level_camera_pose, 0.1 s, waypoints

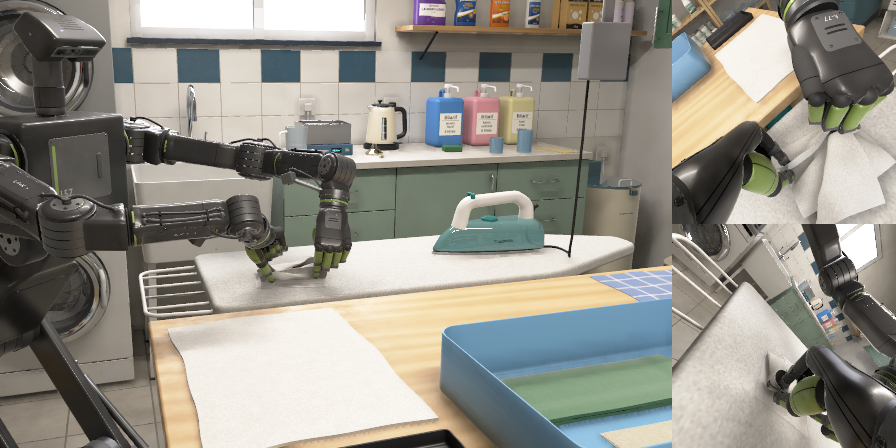R -134 437 1336, 28 93 26, -8 -25 97, 0, tips 14 37 125, 17 50 125, 7 45 63, -10 43 56, -22 42 51. L -36 440 1357, -17 96 22, -8 -24 97, 0, tips 13 -34 125, 17 -48 124, 6 -45 63, -11 -43 56, -22 -42 51. Camera 462, 0 24 97, 100 -1 0
R466609584528593526492475597000t500500500i500500500m500500500r500500500l500500500 L491610589483596522492476597000t500500500i500500500m500500500r500500500l500500500

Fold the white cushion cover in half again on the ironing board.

Rt503523491i503480491m500500501l501499501 L491610589485599498492501600022t502513499i498475500m500501511r500503510l501502507
